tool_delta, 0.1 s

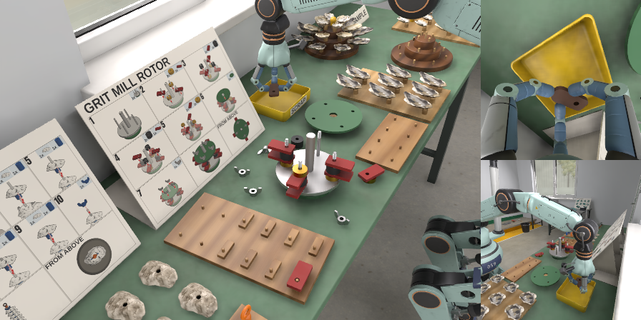R 60 654 1083, 0 100 1, -9 1 -100, 26, tips 0 -20 131, 19 10 131, -20 10 132. Base. Camera 1441, -4 65 76, 100 6 0

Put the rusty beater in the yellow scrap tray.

R501501507499500501485t500502499i486498494m517496489 B500500500
